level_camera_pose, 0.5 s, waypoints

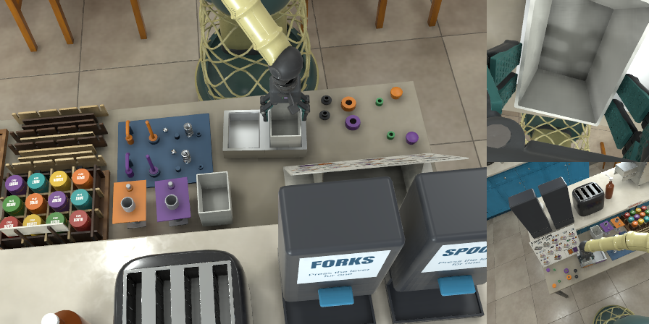R 42 1388 862, 0 100 -1, -100 0 1, 96. Camera 2289, -5 89 45, 100 5 0
R510847465500600499400500501096

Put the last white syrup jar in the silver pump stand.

R495838449501600499400500497099
